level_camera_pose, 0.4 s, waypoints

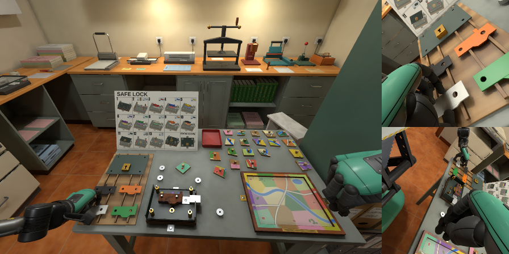R 289 314 155, 0 100 0, -100 0 8, 0, tips 15 59 118, 22 44 122, 5 40 120, -10 42 57, -21 42 51. L -344 581 280, -1 100 6, -1 6 -100, 17, tips 18 -24 107, 18 -67 108, 6 -45 64, -10 -42 57, -22 -41 52. Base. Head 6 34. Camera 1397, 0 60 80, 100 1 0
R572579289500600500400500508000t500500500i500500500m500500500r500500500l500500500 L414645320499600506499506400017t500500500i500500500m500500500r500500500l500500500 B500500500 E500500

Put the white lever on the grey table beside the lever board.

Rt502504498i499497499m500501500 L414646320499600506499506400001t499498499i501505498m500500501
